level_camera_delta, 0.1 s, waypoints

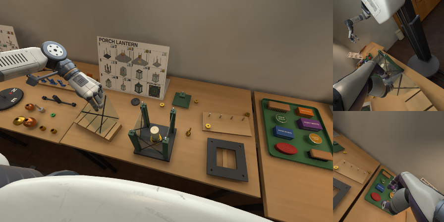R 483 346 187, 0 100 0, 26 0 97, 22, tips 15 21 124, 15 73 125, 6 43 74, -10 40 66, -21 40 59. L -281 475 351, 13 99 -8, -83 15 53, 0, tips 14 -37 124, 23 -49 125, 7 -52 125, -10 -42 56, -22 -42 51. Base. Head 14 55. Camera 1453, 0 82 57, 100 0 0

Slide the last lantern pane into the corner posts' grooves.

R500500501500500500499t500500500i500500500m500501500r500500499l500500500 L560380500500552502500t501491497i499502499m499504498r500500500l501501500 B500500501 E503499
